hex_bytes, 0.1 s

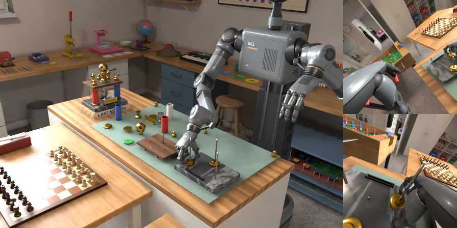R 94 759 1191, 18 96 -21, -83 3 -56, 25, tips 17 18 108, 26 74 109, 6 45 64, -14 43 57. L 447 445 1047, 0 100 0, 73 0 68, 96, tips 17 13 122, 29 -106 123, 6 -107 125, -18 -107 121. Base. Camera 799, 1 40 91, 100 -2 0

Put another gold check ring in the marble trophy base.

80E7FB7F1800800800B6B8007F380180080C803800800800800800800800800800800800800000800800800800800800800800800800800800800800800
